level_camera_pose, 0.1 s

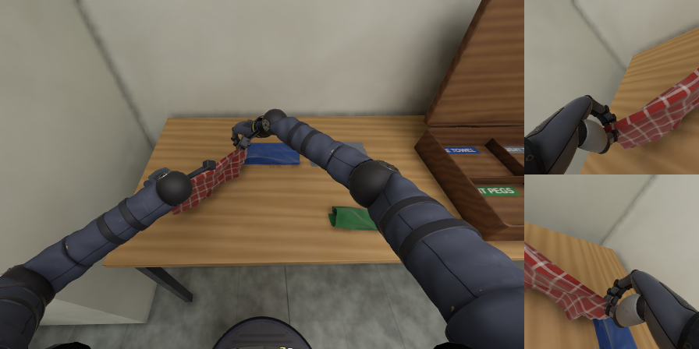R -77 537 584, -14 98 14, -73 -20 66, 0, tips 16 42 122, 23 56 124, 6 58 124, -11 43 56, -22 42 51. L -274 537 382, -15 98 14, 68 20 -71, 0, tips 15 -41 122, 23 -56 124, 5 -56 124, -11 -43 56, -22 -41 51. Base. Head 0 50. Camera 681, 0 77 64, 100 0 0
R481634396486598514427480566000t500500500i500500500m500500500r500500500l500500500 L431634346485598514568520429000t500500500i500500500m500500500r500500500l500500500 B500500500 E500500

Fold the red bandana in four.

R483638394484598515428478565000t500505498i500497499m500498499l501500500 L434638343484597515567522429000t501495498i499504499m501502499l501500500 E500501
